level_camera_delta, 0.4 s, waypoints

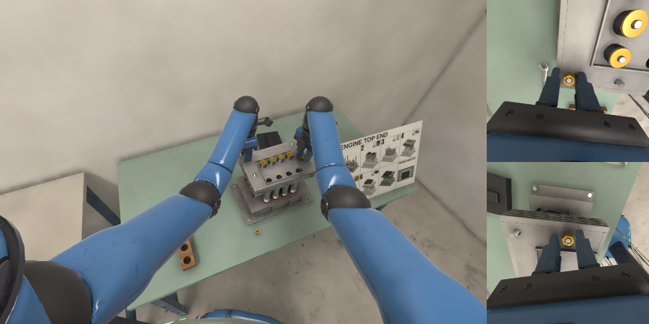R 227 674 556, 0 100 0, 62 0 -78, 27. L 11 677 563, 1 100 -1, 30 -1 -95, 27. Base. Camera 924, 0 79 62, 100 0 0

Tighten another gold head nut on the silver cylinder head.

R500500500500490500473 L500500499500489500473 B500500500
